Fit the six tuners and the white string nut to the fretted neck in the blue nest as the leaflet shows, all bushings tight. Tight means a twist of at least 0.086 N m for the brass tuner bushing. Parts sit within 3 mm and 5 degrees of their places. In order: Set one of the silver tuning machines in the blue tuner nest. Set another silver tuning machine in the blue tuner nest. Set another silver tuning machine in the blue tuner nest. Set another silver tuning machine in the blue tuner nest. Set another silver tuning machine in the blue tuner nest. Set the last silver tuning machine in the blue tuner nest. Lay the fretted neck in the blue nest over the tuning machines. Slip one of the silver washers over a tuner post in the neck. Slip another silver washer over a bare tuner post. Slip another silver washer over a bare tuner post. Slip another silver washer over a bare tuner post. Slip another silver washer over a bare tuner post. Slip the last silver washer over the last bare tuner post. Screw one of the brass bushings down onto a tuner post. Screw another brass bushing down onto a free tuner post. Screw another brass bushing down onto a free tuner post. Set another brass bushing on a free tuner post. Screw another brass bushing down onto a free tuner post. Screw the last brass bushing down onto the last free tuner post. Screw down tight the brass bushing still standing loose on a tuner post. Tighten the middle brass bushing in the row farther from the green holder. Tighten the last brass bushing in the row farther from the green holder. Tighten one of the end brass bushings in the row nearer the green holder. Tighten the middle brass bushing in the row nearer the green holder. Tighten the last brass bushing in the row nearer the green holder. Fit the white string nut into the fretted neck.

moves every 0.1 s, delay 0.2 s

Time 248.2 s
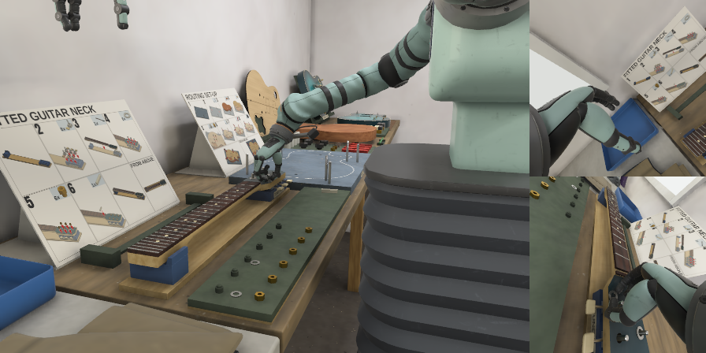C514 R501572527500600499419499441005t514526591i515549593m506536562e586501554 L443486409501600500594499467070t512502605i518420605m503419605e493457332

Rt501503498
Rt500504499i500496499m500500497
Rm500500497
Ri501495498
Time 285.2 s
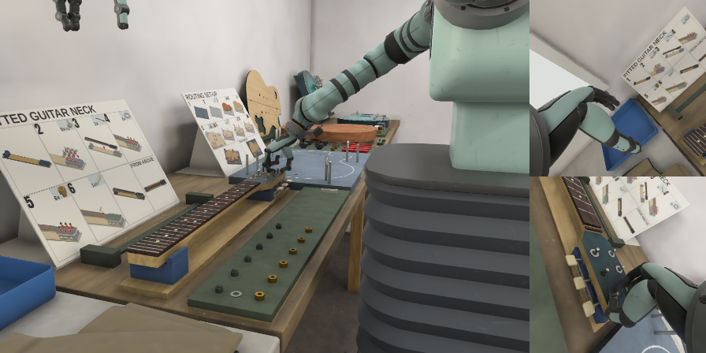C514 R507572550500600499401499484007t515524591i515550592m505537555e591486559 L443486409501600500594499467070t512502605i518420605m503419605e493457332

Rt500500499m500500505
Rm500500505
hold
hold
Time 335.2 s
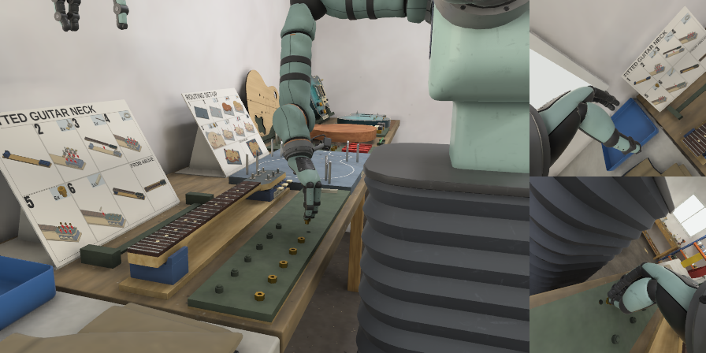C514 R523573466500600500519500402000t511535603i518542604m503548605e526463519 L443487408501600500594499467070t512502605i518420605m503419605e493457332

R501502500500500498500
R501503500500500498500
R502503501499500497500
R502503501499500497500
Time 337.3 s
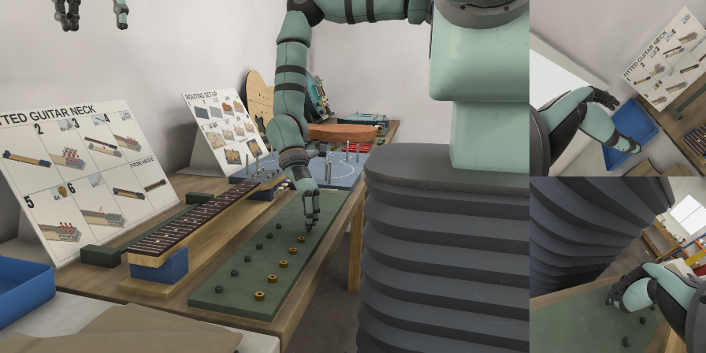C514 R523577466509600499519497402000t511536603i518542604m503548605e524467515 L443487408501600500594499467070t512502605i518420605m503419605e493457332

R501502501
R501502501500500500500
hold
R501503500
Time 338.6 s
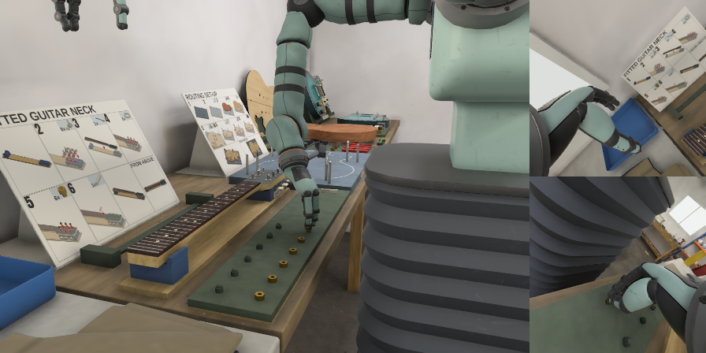C514 R523578466510600498519496402000t511535603i518541604m503548605e524467515 L443487408501600500594499467070t512502605i518420605m503419605e493457332

hold
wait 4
R502500502
R502499502
hold
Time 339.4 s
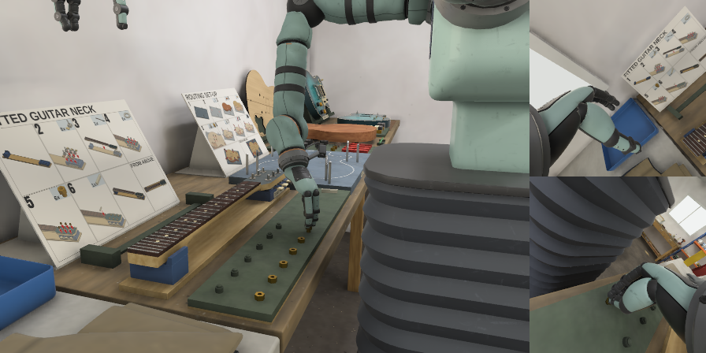C514 R523578466509600498519496402000t511535603i518541604m503548605e524467515 L443487408501600500594499467070t512502605i518420605m503419605e493457332

hold
R502499501
hold
hold
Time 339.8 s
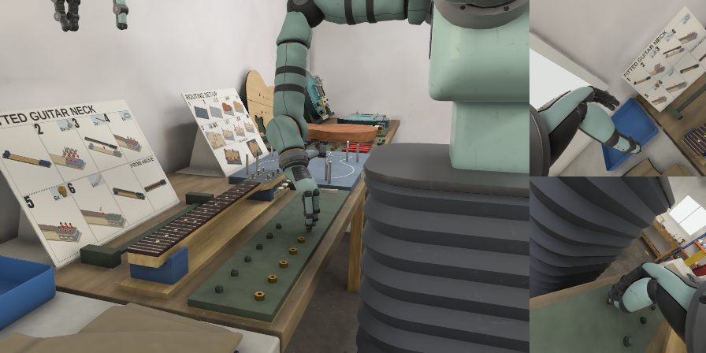C514 R523578466510600498519496402000t511535603i518541604m503548605e524467515 L443487408501600500594499467070t512502605i518420605m503419605e493457332

hold
R502500501
hold
R501501501
R501502501
hold
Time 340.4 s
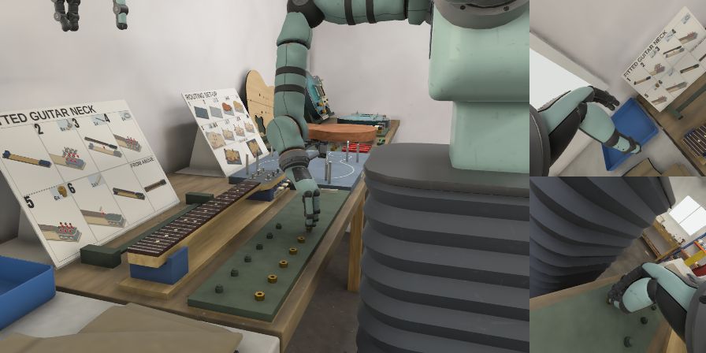C514 R524578466510600498519496402000t511535603i518541604m503548605e524468515 L443487408501600500594499467070t512502605i518420605m503419605e493457332

R502500501
R502501501
hold
hold
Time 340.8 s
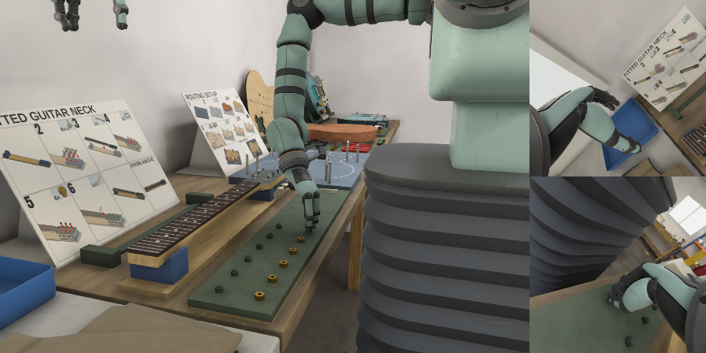C514 R524579466510600498519496402000t511535603i518541604m503548605e524468515 L443487408501600500594499467070t512502605i518420605m503419605e493457332

hold
Rt504517492i499493496m501490494
Rt503505497i501503499m501497497
Rt502491501i502511501m501506499
Rt501485502i502515501m501509500
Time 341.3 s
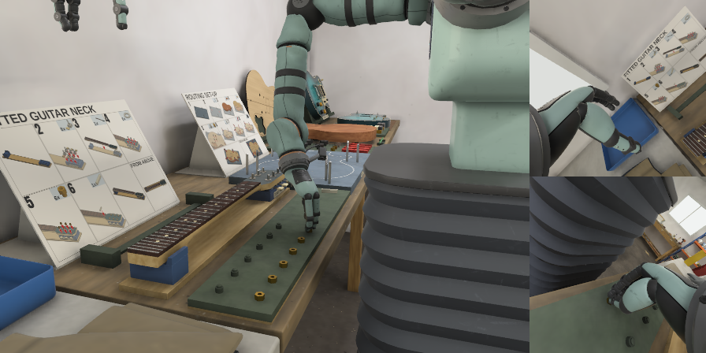C514 R523579466509600498519496402000t511536602i518542604m504549605e524469515 L443487408501600500594499467070t512502605i518420605m503419605e493457332

Rt501483502i501514501m501510501
Rt500485502i500508501m501506501
Rt500495501
Rt500501500m500499500
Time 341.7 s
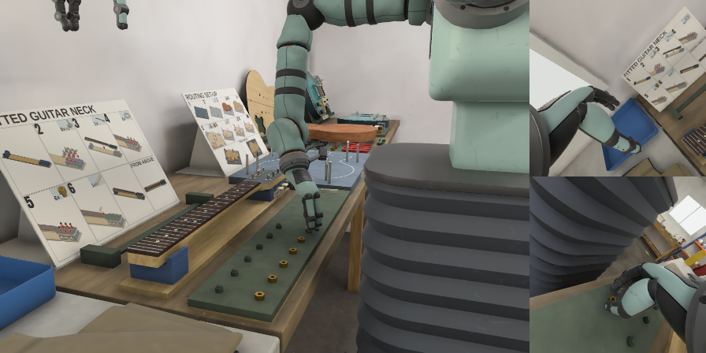C514 R524579466510600498519496402025t513520604i520557605m505558605e524469515 L443486408501600500594499467070t512502605i518420605m503419605e493457332

Rt500503500m500499500
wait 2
R501498500500499501500
R501499500500497502500
R500500500500494503500
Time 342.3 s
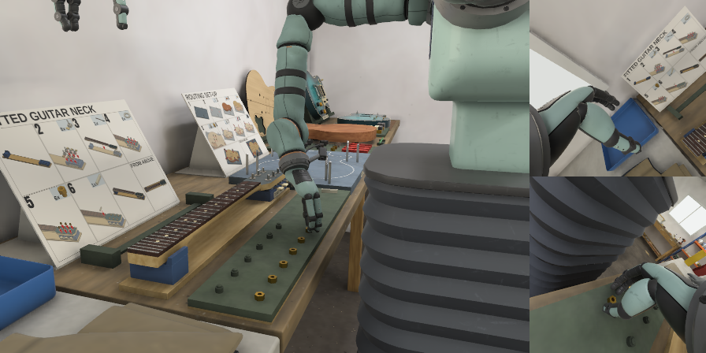C514 R524579466509600498520496402024t513521605i520558606m505557605e524468515 L443487408501600500594499467070t512502605i518420605m503419605e493457332

R500500500500493504500
R501500500500492504500
R501500499501492504500
R501500499501494504500
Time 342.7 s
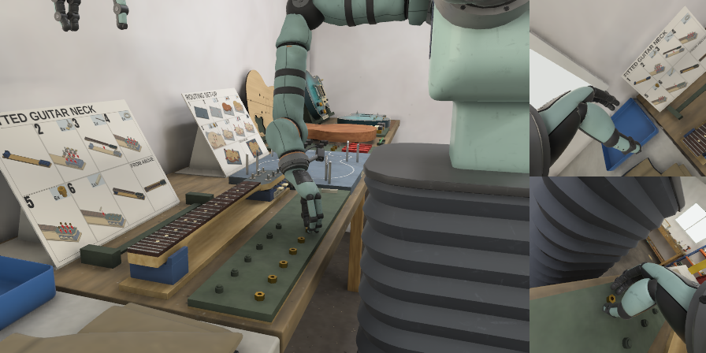C514 R523580466503600499531498405024t513521605i520558606m505557605e524468514 L443487408501600500594499467070t512502605i518420605m503419605e493457332

R502499500500496502500
hold
R501499500
hold
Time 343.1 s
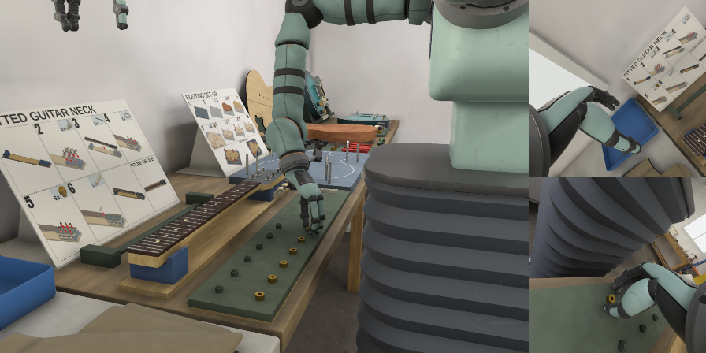C514 R523580466501600500536499407024t513521605i520558606m505557605e523468512 L443486408501600500594499467070t512502605i518420605m503419605e493457332

hold
R501499501
R501499501500501501500
R501500501500502501500
R501500501500503500500
hold
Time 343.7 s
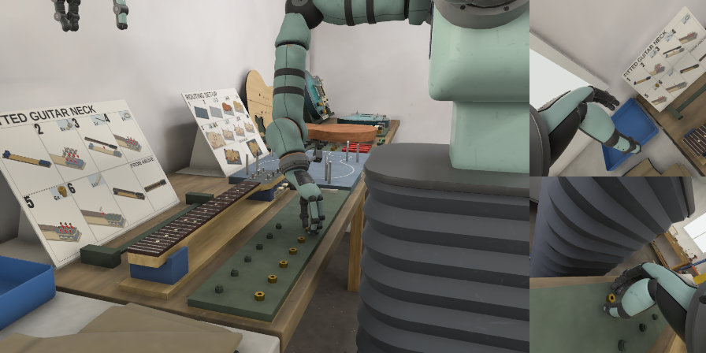C514 R523580466500600500535500406024t513521605i520558606m505557605e523468513 L443487408501600500594499467070t512502605i518420605m503419605e493457332

R501500501500501500500
R501500501500501500500t500503500i500496500m500498500
Rt500505500i500494500m500495500
hold
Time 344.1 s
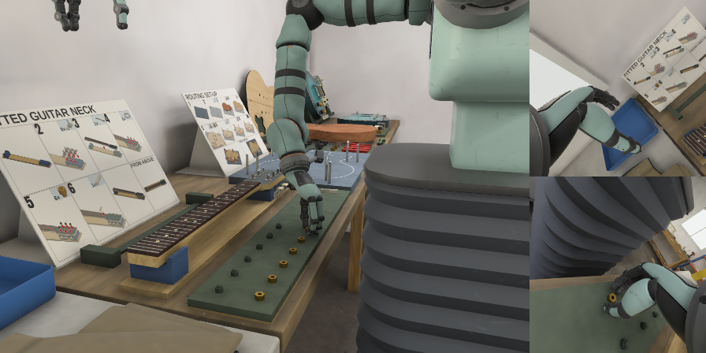C514 R523580466501600500532500405024t513521605i520558606m505557605e524469514 L443486408501600500594499467070t512502605i518420605m503419605e493457332

Rt500505500i500493499m500495500
Rt500505500i500493499m500495500
Rt500505500i500494500m500495500
Rt500505500i500495500m500495500
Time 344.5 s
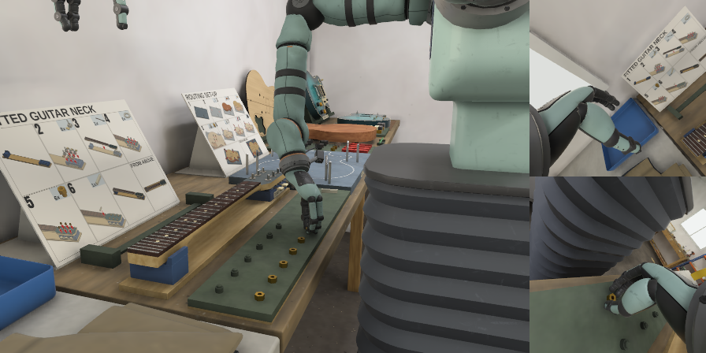C514 R523580466501600500532500405012t513526605i520551605m505551605e524469514 L443487408501600500594499467070t512502605i518420605m503419605e493457332

Rt500506500i500495500m500501500
Rt500503499i500498499m500499499
R501500501t500507498i499498499m500497499
R501499501t501511496i499496498m500494498
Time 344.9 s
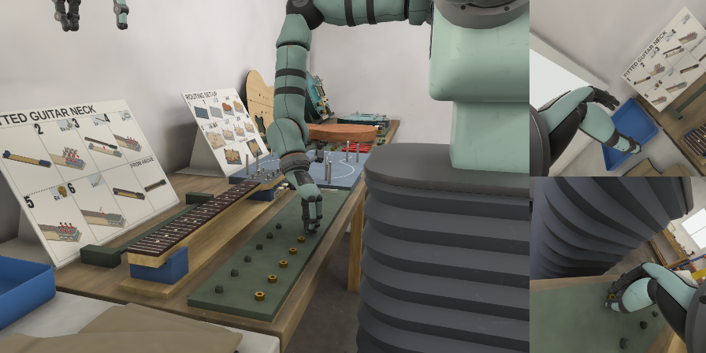C514 R523580466501600500532500405008t513528606i520547606m505550606e524468514 L443486408501600500594499467070t512502605i518420605m503419605e493457332

R501497500t501511496
R501495500t500507498i499496499
R501494500
R501494501
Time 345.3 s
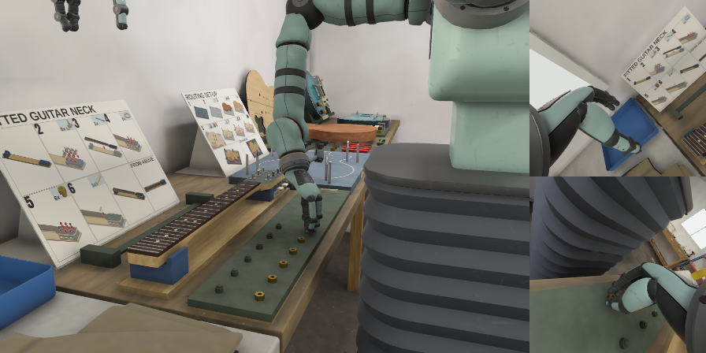C514 R523579466501600500532500405006t513530605i520547605m506550606e524468514 L443487408501600500594499467070t512502605i518420605m503419605e493457332

R501492501
R501491500
R501490500
R501490501
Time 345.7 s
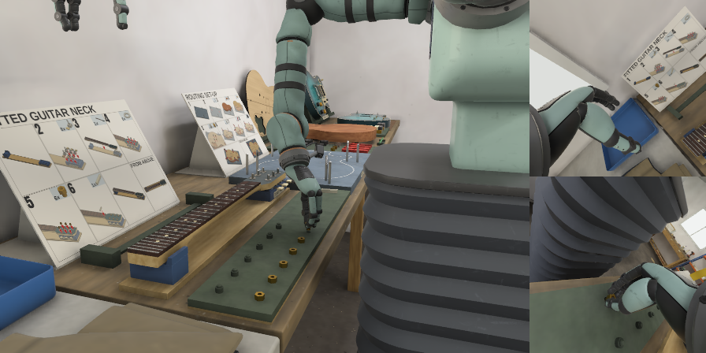C514 R523577466500600500532500405007t513529605i520547606m506549606e524465514 L443486408501600500594499467070t512502605i518420605m503419605e493457332

R501492500
R502494500
hold
hold
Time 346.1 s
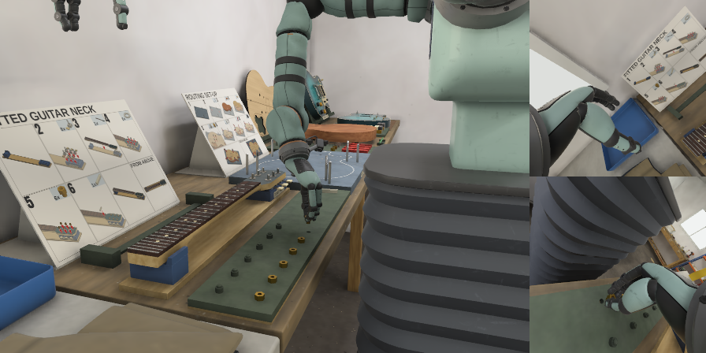C514 R523573466500600500532500405007t513529605i520547606m506549606e524462514 L443487408501600500594499467070t512502605i518420605m503419605e493457332

hold
R500498503
R499497505
R499496509500501500500
R498494513
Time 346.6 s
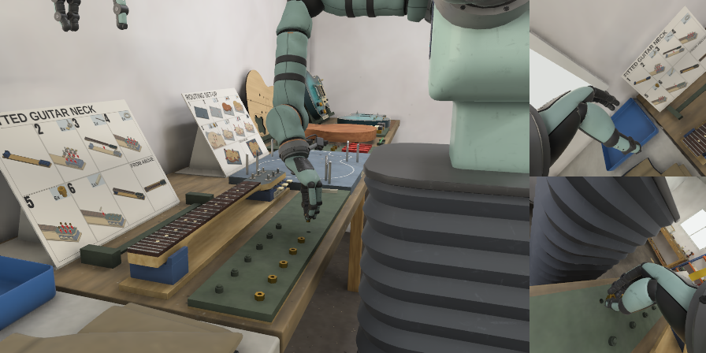C514 R522573467501600500532500405007t513529605i520547606m506549606e524461514 L443487408501600500594499467070t512502605i518420605m503419605e493457332

R496491518
R494489523500501501500
R493489526500502500500
R492488528500502500500e510493516
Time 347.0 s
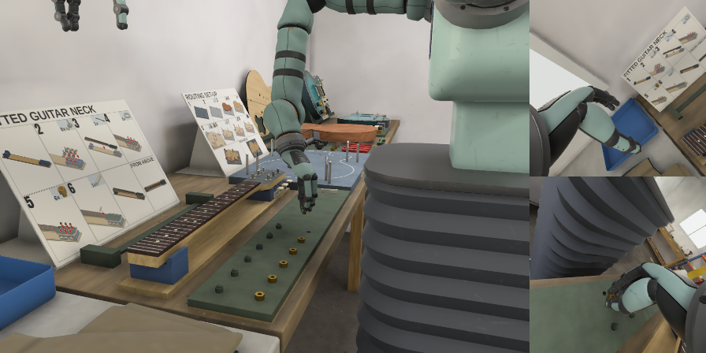C514 R520570475500600500531500405007t513529605i520547606m506549606e527458518 L443487408501600500594499467070t512502605i518420605m503419605e493457332

R492488529500502500500e514495522
R492488530e515496522
R492488531500501500500t501509497e515496520
R492489530500502500500i500497499e515498519
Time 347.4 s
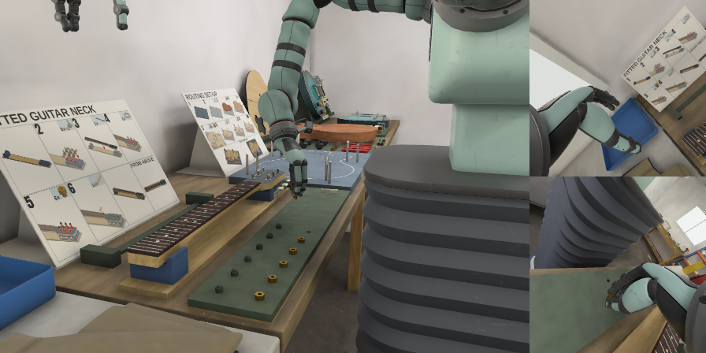C514 R516565487500600499528499404007t513529605i520547606m506549606e532455527 L443487408501600500594499467070t512502605i518420605m503419605e493457332

R492492530501502500500t500508498e515503519
R491493531501502500500t500507498e515507519
R491496532500502500500i499498499e515510518
R491497532500502500500e514512516
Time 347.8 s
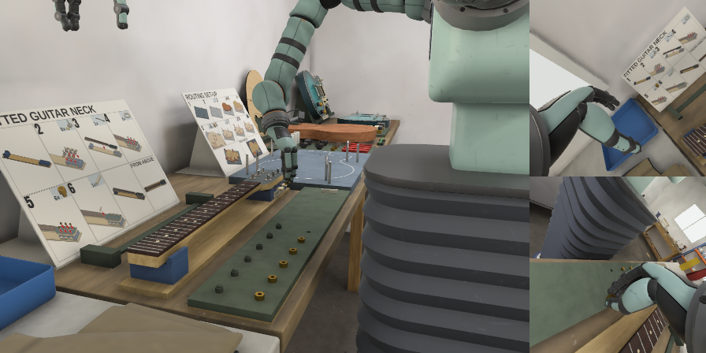C514 R512561501500600500525500403006t513529605i521546606m506549606e540455536 L443486408501600500594499467070t512502605i518420605m503419605e493457332

R491499532500502500500e512514514
R491499531500502500500e512515512 Le499502501
R492498530e511517511
R493499529501502501500e509516509
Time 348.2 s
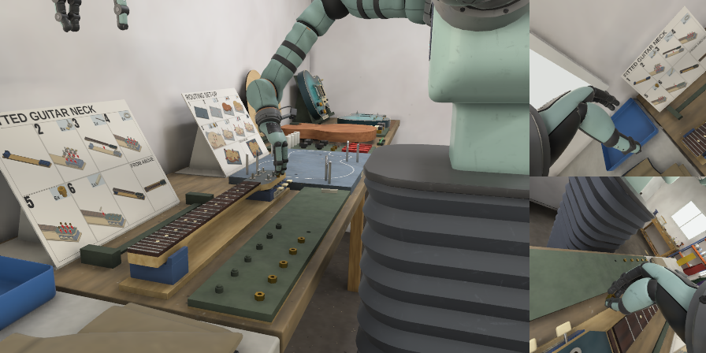C514 R506561517501600499522499403007t513529605i520547605m506549606e546461543 L443486408501600500594499467070t512502605i518420605m503419605e493457332

R494500525
R495500521500501500500
R496501515500501500500
R497502509
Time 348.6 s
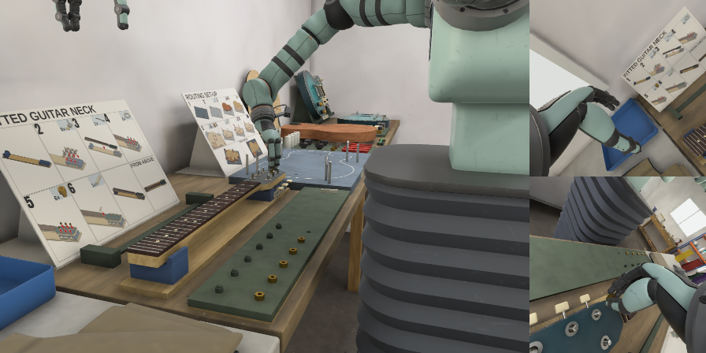C514 R504561527501600499520499402007t513529605i520547605m506549606e548466545 L443486409501600500594499467070t512502605i518420605m503419605e493457332

R499502505
R500501502
hold
hold
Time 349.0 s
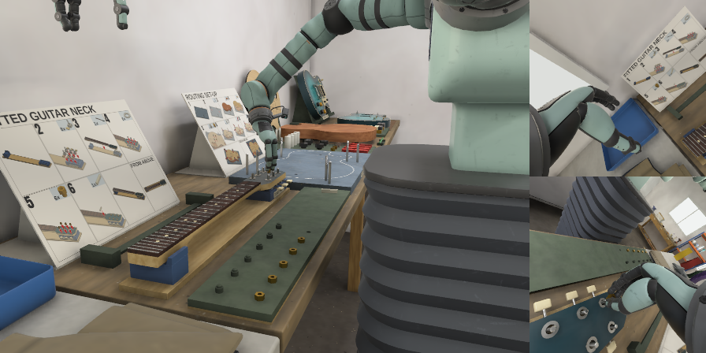C514 R503563530501600499520499402007t513529605i520547605m506549606e548469545 L443486408501600500594499467070t512502605i518420605m503419605e493457332

R501499500
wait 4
R501499499
R500499498
R500500498
